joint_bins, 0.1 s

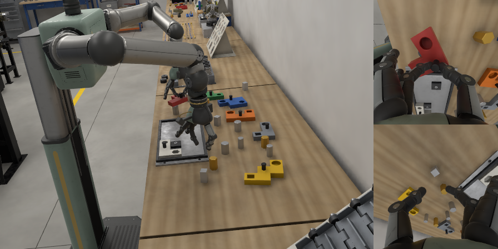R joints 108 52 -120 97 -72 8 -2, 534 -347 154, 0 0 -100, -72 69 0, 40, tips 0 -30 145, 23 102 129, 0 28 146, -23 99 133. L joints 95 57 -109 123 -76 -7 -23, 416 276 110, 0 1 -100, 100 4 0, 8, tips 0 13 144, 23 -79 145, 0 -12 146, -23 -79 145. Torso joints 824. Base. Camera 591 -1497 772, -8 90 -42, 99 5 -9

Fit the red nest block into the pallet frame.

127 128 128 128 129 127 128 81 128 128 128 128 128 128 128 128 128 128 128 128 131 120 122 125 133 129 146 0 128 128 128 128 128 128 128 128 128 128 128 128 130 128 128 128
